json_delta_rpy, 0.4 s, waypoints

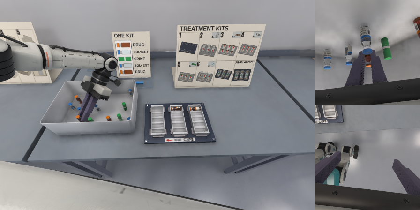R 290 -329 322, 0 0 -100, 0 -100 0, 128. L 368 381 37, -67 37 -64, -48 -88 0, 15. Base. Head 10 52. Camera 144 13 487, 60 11 -79, 17 -98 0

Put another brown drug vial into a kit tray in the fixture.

{"right": {"position": {"x": -0.2, "y": -0.1, "z": 0.1}}, "left": {"position": {"x": -0.4, "y": -28.2, "z": 59.8}, "rotation": {"roll": -2.9, "pitch": -5.3, "yaw": -3.5}, "grip": 0.05}, "base": {"forward": 0.1, "left": -0.1, "turn_left": 0.0}}
